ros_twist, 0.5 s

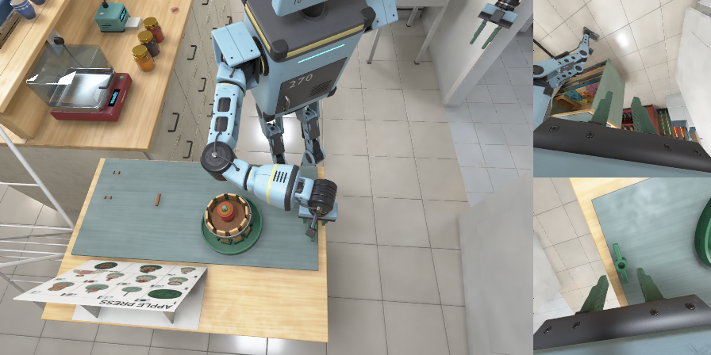R 530 -227 105, 0 0 -100, -55 -84 0, 51. L 234 640 248, 20 -44 -88, 92 38 2, 34. Base. Camera 765 -473 1051, -43 16 -89, 44 90 -4

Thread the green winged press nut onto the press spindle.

right_twist: {linear: {x: 0.004, y: 0.007, z: -0.030}, angular: {x: 0.01, y: 0.02, z: 0.07}}
right_gripper: {position: 0.051}
left_twist: {linear: {x: 0.000, y: 0.000, z: 0.000}, angular: {x: 0.00, y: 0.00, z: 0.00}}
left_gripper: {position: 0.034}
cmd_vel: {linear: {x: 0.000, y: 0.000}, angular: {z: 0.000}}
